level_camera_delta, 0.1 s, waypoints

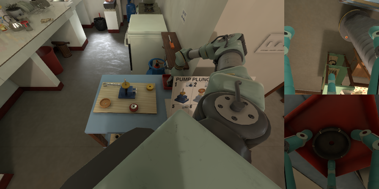R 249 642 604, 0 100 0, 87 0 49, 83, tips 0 -50 147, 43 25 147, -43 25 146. L -435 237 70, 0 100 0, 75 0 66, 142, tips 0 82 147, 71 -41 147, -71 -41 147. Base. Head -41 53. Camera 666, 0 80 60, 100 0 0

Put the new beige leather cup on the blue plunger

R499481499499501500501t500500500i500500500m500500500 L500500500500500500500 B500500500
